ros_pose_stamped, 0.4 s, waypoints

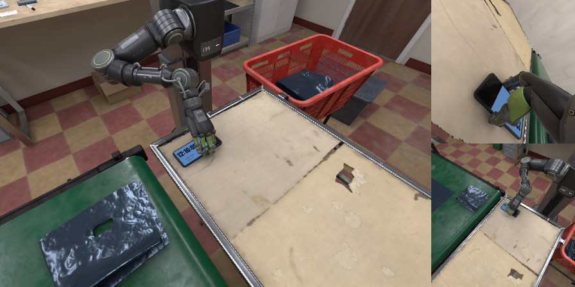R 420 -269 15, -1 -21 -98, 100 -1 -1, 72, tips 15 8 114, 25 96 111, 7 96 114, -11 91 111, -29 90 95. Camera 791 -499 547, -50 38 -78, 61 79 -1
pose: {position: {x: 0.4199, y: -0.2691, z: 0.0154}, orientation: {x: 0.705, y: 0.702, z: -0.078, w: 0.068}}
gripper: {position: 0.0719}
thumb: {thumb_x: 0.0155, thumb_y: 0.0079, thumb_z: 0.1136}
index: {index_x: 0.0252, index_y: 0.0961, index_z: 0.1110}
middle: {middle_x: 0.0066, middle_y: 0.0958, middle_z: 0.1138}
ring: {ring_x: -0.0114, ring_y: 0.0909, ring_z: 0.1112}
little: {little_x: -0.0288, little_y: 0.0898, little_z: 0.0948}

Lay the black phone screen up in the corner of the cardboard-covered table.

pose: {position: {x: 0.4203, y: -0.2695, z: 0.0147}, orientation: {x: 0.701, y: 0.706, z: -0.076, w: 0.071}}
gripper: {position: 0.0771}
thumb: {thumb_x: 0.0154, thumb_y: 0.0050, thumb_z: 0.1136}
index: {index_x: 0.0252, index_y: 0.0969, index_z: 0.1111}
middle: {middle_x: 0.0068, middle_y: 0.0998, middle_z: 0.1136}
ring: {ring_x: -0.0114, ring_y: 0.0940, ring_z: 0.1112}
little: {little_x: -0.0288, little_y: 0.0928, little_z: 0.0938}
